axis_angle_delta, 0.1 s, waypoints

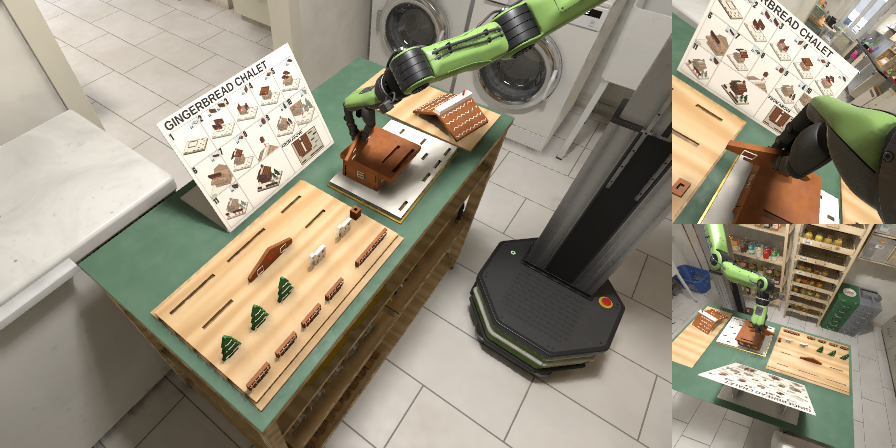R 493 -578 186, 0 0 -100, 3 -100 0, 3, tips 15 34 125, 25 51 126, 6 54 125, -10 43 56. Base. Camera 1138 -127 836, -48 -39 -78, -62 78 -1

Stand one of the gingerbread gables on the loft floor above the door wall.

position: 0.2 0.0 -0.1; rotation: -0.18 0.53 0.83 0.2; gripper: 0.0; thumb: 0.3 1.2 -0.3; index: -0.3 -0.8 -0.3; middle: 0.0 -0.5 -0.2; ring: 0.0 -0.1 0.1
base: -1.1 0.0 0.0
